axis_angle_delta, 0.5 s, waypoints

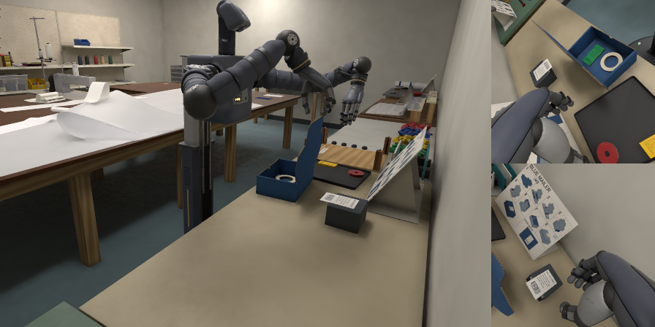R 520 -201 1175, 0 0 -100, 91 42 0, 31, tips 15 24 124, 21 70 125, 4 70 126, -13 71 121, -28 72 109. L 527 243 1087, 2 26 -97, 8 96 26, 92, tips 15 6 124, 21 -101 125, 4 -100 125, -13 -100 122, -28 -101 104. Base. Camera 828 -1177 1347, -46 82 -34, 86 50 3

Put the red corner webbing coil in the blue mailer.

right position: 0.0 0.0 0.0; gripper: 3.1; thumb: 0.0 0.0 0.0; index: 0.0 0.0 0.0; middle: 0.0 0.0 0.0; ring: 0.0 0.0 0.0; little: 0.0 0.0 0.0
left position: 5.3 6.1 -18.0; rotation: -0.71 -0.03 0.70 19.4; gripper: 9.1; thumb: 0.0 0.0 0.0; middle: 0.0 0.0 0.0; ring: 0.0 0.0 0.0; little: 0.0 0.0 0.0
base: 0.0 0.0 0.0
